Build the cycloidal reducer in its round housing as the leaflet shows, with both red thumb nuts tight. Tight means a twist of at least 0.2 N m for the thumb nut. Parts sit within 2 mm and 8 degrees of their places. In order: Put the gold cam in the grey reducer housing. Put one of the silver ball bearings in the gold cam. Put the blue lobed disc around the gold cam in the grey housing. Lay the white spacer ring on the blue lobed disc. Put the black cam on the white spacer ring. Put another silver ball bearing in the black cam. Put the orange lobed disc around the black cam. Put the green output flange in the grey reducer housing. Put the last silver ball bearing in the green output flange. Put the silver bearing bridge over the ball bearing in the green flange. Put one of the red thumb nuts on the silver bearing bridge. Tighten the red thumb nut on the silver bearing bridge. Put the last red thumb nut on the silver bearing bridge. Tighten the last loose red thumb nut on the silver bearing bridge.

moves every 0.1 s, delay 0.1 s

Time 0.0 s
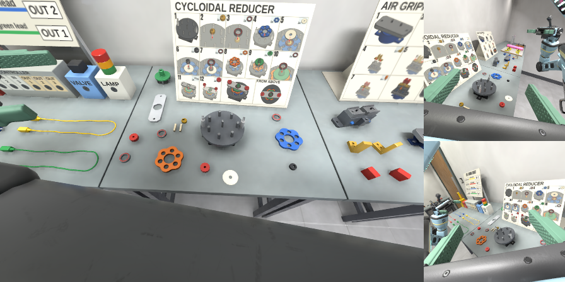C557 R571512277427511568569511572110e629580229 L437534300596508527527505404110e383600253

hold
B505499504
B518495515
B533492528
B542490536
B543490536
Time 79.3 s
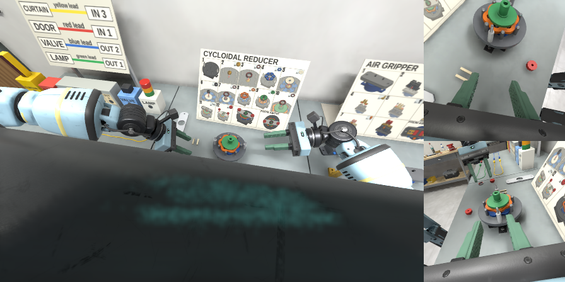C557 R547615325406534510510500599040e620596246 L476624324563577509513501401052e375547299

L449511492499488503500
L449511493499488503500
L452512493499488502500
L464516495500491502500
L479517497500495501500
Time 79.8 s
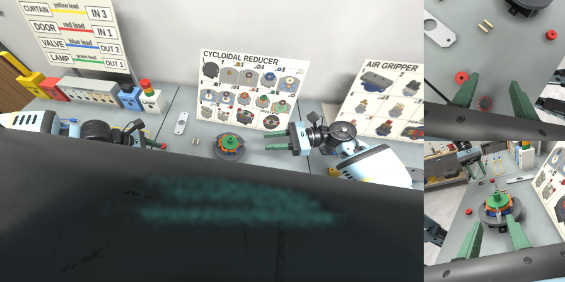C557 R547615325406534510510500599040e620596246 L449630320556580521535500406052e360547275

L491512499
L497505500
hold
hold
L500507501
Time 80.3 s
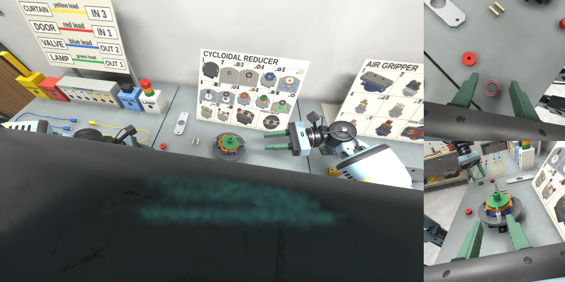C557 R547615325406534510510500599040e620596246 L443635319554581524540500408052e359548272

L501514501
L501517501
L500514500
L500508500500499500500
hold
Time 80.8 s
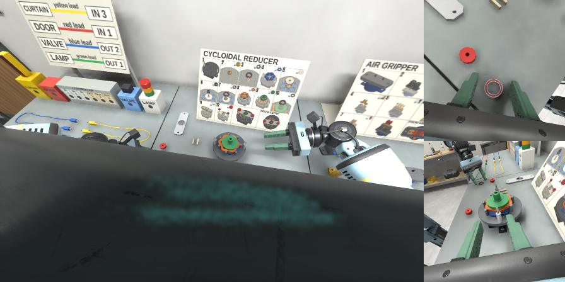C557 R547615325406534510510500599040e620596246 L443641320554581523539500408052e360550275

L500500500
hold
L500500500500500500460
L500500500500500500460
L500500500500500500460
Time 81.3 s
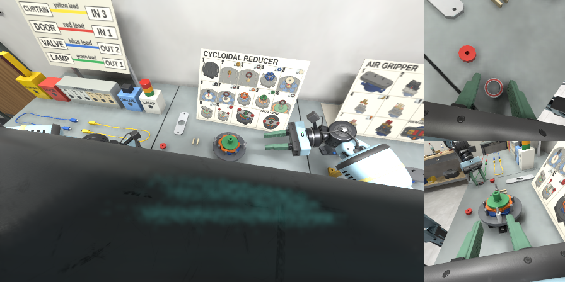C557 R547615325406534510510500599040e620596246 L443642320554581524540500408038e361550276

L500500500500500500469
hold
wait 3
L500491500
L501481500
L510474501
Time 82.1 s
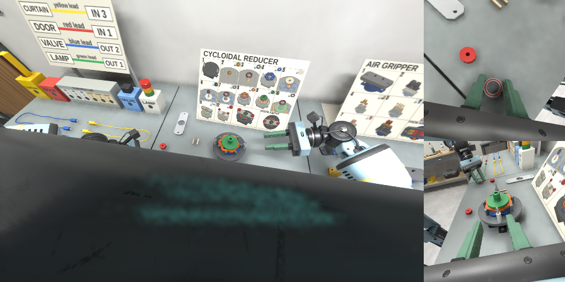C557 R547615325406534510510500599040e620596246 L443639320554581524540500408030e360550275

L522473503
L536478506
L548485508
L554488509e527508547
L554487510e532507547
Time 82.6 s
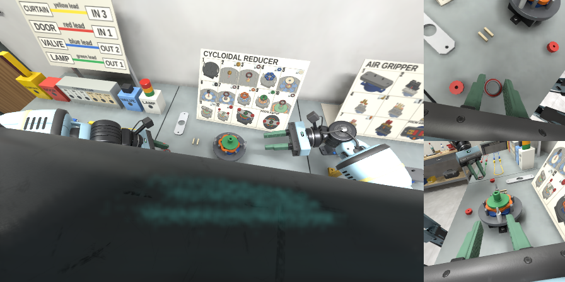C557 R547615325406534510510500599040e620596246 L460628322554581524540500408030e364550282

L553486510e535507544
L552486509e538507541
L552487508e541506538
L552488507e543505535
L552487507
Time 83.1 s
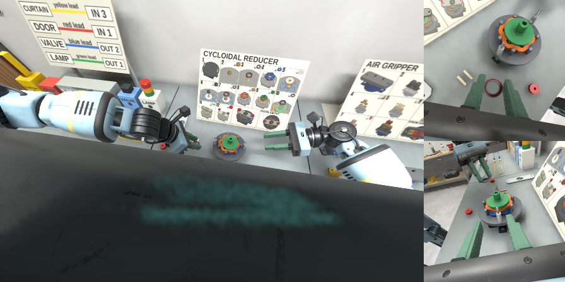C557 R547615325406534510510500599040e620596246 L489621327554581524540500408030e383554306

L551486507
L551486507e548498525
L548489507
L536497506
L521504504
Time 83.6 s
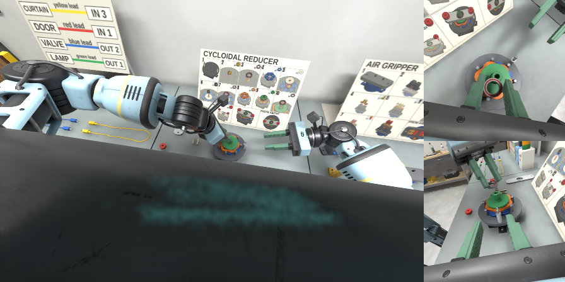C557 R547615325406534510510500599040e620596246 L515614331554581524540500408030e408554320

L508506502
L502504501
L500502500
hold
hold
hold
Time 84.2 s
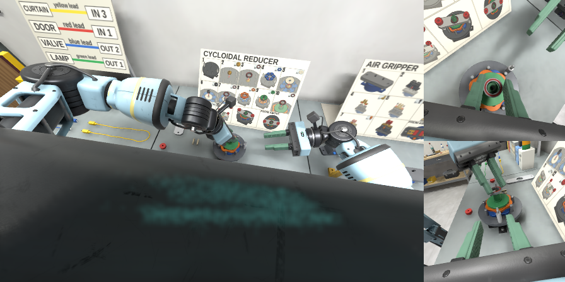C557 R547615325406534510510500599040e620596246 L519617332554581524540500408030e414556322

hold
L500501500
L500502499
L500503499
L500503500
L500502501
L500502501
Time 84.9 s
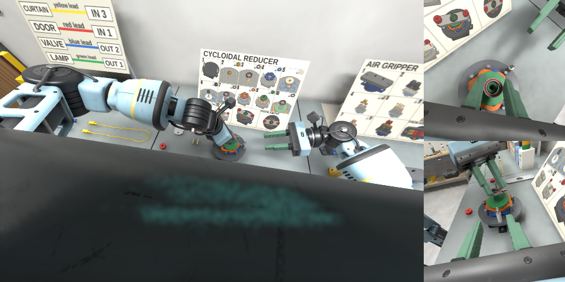C557 R547615325406534510510500599040e620596246 L519618332554581524540500408030e414557322

L499501500
L499500499
L500500499
L502500499
L502501500
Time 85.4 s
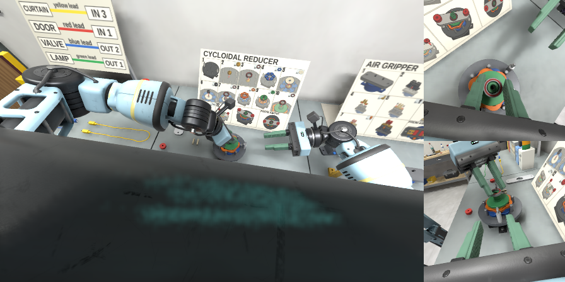C557 R547615325406534510510500599040e620596246 L519618332554581524540500408030e414557322

L500505501
L499509501
L499511500
L500511500
L500507500
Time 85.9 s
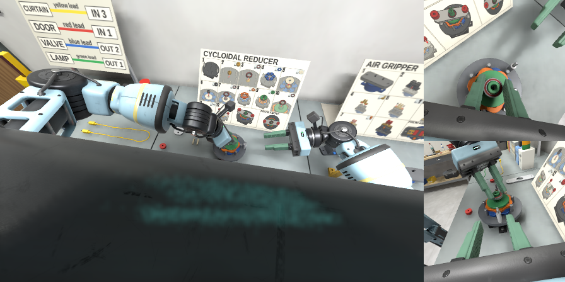C557 R547615325406534510510500599040e620596246 L519621332554581524540500408030e414560321

hold
hold
L500502500499500501515
L500502500500500501510
L500501500
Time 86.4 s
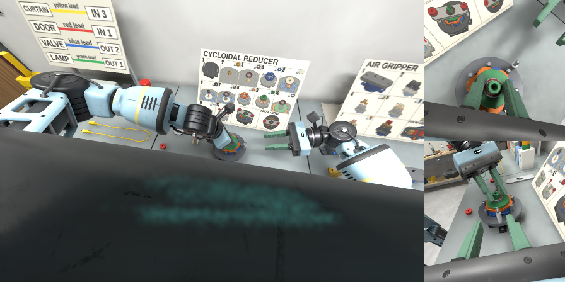C557 R547615325406534510510500599040e620596246 L519623332554581524540500408039e414561321

L500500499500500500500
hold
hold
L500491501e500490502
L499482502500500500526
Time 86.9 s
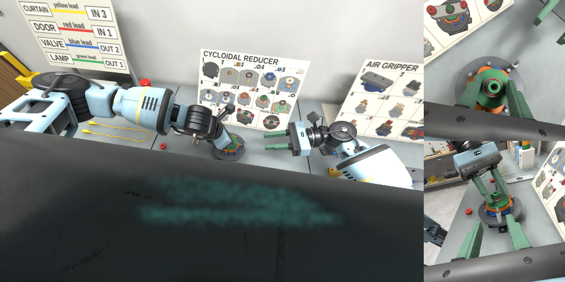C557 R547615325406534510510500599040e620596246 L519623332554581524540500408040e415561321

L494474505500498500500
L487474508499494500500
L478481516499489501500
L468492523500484501500e479493494
L464498526500482501500e477496492
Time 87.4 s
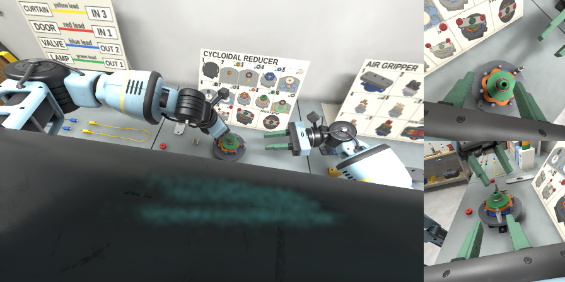C557 R547615325406534510510500599040e620596246 L512612337550582530551500414066e410553321

L463501527499481501500e478499491
L463503527499481501500e480501491
L463507527499481501500e482502491
L464510526499481501500e485503491
L464511526499481501500
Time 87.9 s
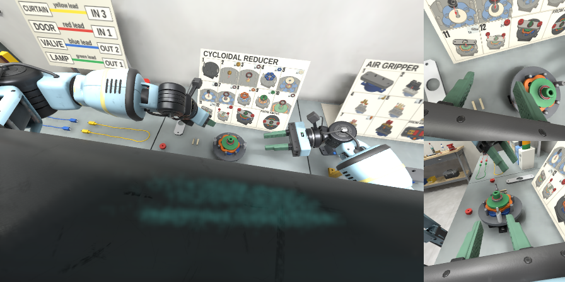C557 R547615325406534510510500599040e620596246 L492613351536583544577500437066e398553316

L464515525499482501500
L464518524499482501500
L465519523499481501500
L466520522499481501500e496506496
L467522522499482501500e497506497
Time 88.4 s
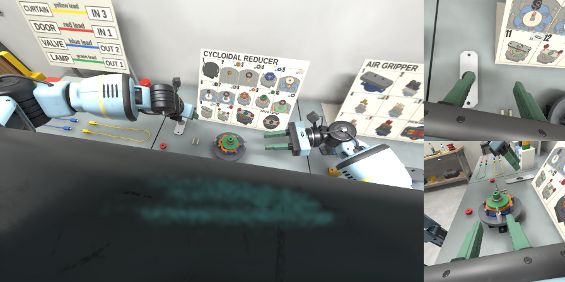C557 R547615325406534510510500599040e620596246 L475621364520584550593500464066e393557312

L470523520499484500500e499508497
L481524512500490500500e501511498
L493521505
L499515500
L500504500500500500500
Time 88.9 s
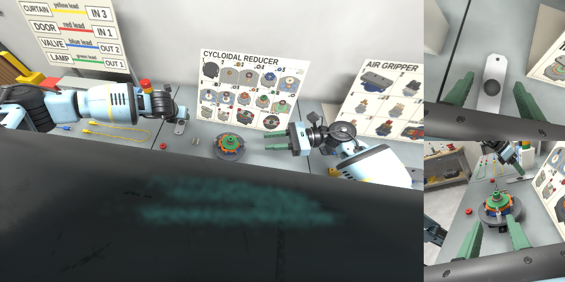C557 R547615325406534510510500599040e620596246 L463634372508585553599500485066e392561311

L500500500
hold
L500502500
L500508499
L501514498
L501516498
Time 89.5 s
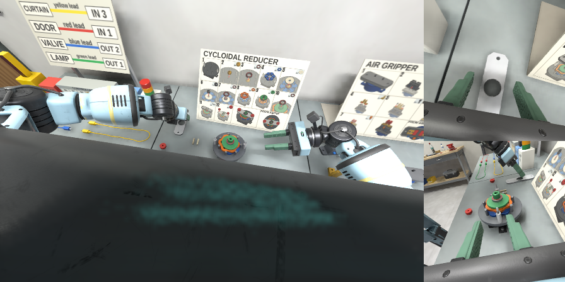C557 R547615325406534510510500599040e620596246 L463636372508585553599500486066e393563311

L501514499
L500508500
hold
hold
L500500499500500500460
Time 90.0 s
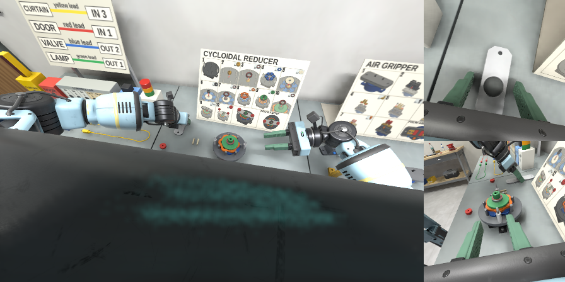C557 R547615325406534510510500599040e620596246 L463642371508585553599500486066e394566311

L500500500500500500460
L500500500500500500460
L500500500500500500460
L500500500500500500490
L500500500500500500490
L500500500500500500490
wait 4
L500492500
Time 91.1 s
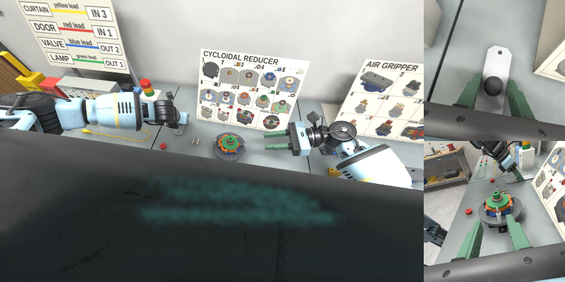C557 R547615325406534510510500599040e620596246 L463642371508585553599500485043e394566310

L501482499
L502471500500501500500e495483502
L504465498500503500500
L508468495500507500500
L514477491500511500500
